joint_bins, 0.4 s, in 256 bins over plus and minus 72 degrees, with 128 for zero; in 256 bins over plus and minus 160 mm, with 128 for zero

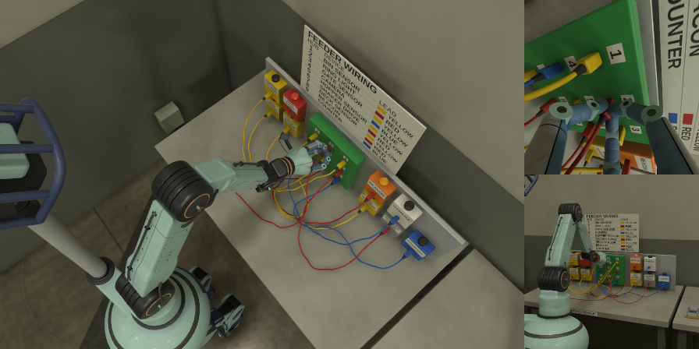R joints 7 24 117 18 -37 35, 635 -124 200, 88 -30 -37, 3 -74 67, 5, tips 0 -14 144, 4 2 141, -11 7 144. Torso joints 280. Base. Camera 96 -373 1343, 28 28 -92, 63 -78 -5

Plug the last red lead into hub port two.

128 128 129 128 128 128 14 128 126 130 128 129 129 127 128 130 128 128 128 128
